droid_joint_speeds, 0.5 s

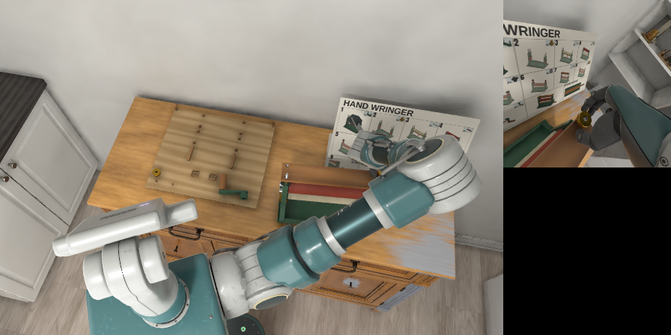R joints -5 121 -45 110 63 -49 127, 299 -608 256, 0 0 -100, -2 -100 0, 32, tips 15 24 125, 24 70 125, 7 71 125, -10 40 66, -21 40 59. Torso joints 883. Base. Camera -107 -113 1256, 47 -13 -88, -30 -95 -2

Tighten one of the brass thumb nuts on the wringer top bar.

[-0.02, 0.02, 0.00, -0.02, 0.03, 0.03, -0.02, 0.74, 0.000, 0.010, 0.000, 0.000, -0.010, 0.000, 0.000, -0.010, 0.000, 0.000, 0.000, 0.000, 0.000, 0.000, 0.000, -0.003, 0.000, 0.000, 0.000]
